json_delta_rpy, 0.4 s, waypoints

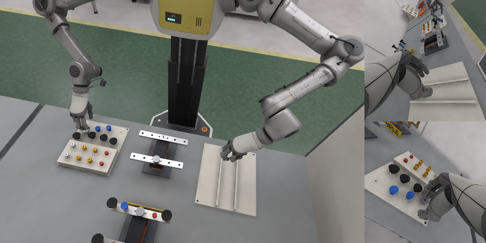R 473 -359 50, 0 0 -100, 100 4 0, 41, tips 14 22 134, 26 79 135, 7 79 135, -11 44 71. L 540 294 134, 0 0 -100, -37 93 0, 40, tips 14 -23 134, 26 -79 135, 7 -79 135, -11 -43 71. Base. Camera 968 138 860, -59 -8 -80, -20 98 5

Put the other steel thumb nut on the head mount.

{"right": {"position": {"x": 6.0, "y": -3.5, "z": -0.7}, "rotation": {"roll": 0.1, "pitch": -0.2, "yaw": 25.2}, "thumb": {"thumb_x": 0.2, "thumb_y": -0.4, "thumb_z": 0.0}, "index": {"index_x": 0.5, "index_y": 0.6, "index_z": 0.0}, "ring": {"ring_x": 0.0, "ring_y": 0.1, "ring_z": -0.5}}, "left": {"position": {"x": -0.2, "y": 0.1, "z": 0.1}, "thumb": {"thumb_x": 0.2, "thumb_y": -0.1, "thumb_z": 0.0}, "index": {"index_x": 0.0, "index_y": -0.1, "index_z": 0.0}, "middle": {"middle_x": 0.0, "middle_y": -0.1, "middle_z": 0.0}, "ring": {"ring_x": 0.0, "ring_y": 0.0, "ring_z": 0.1}}}
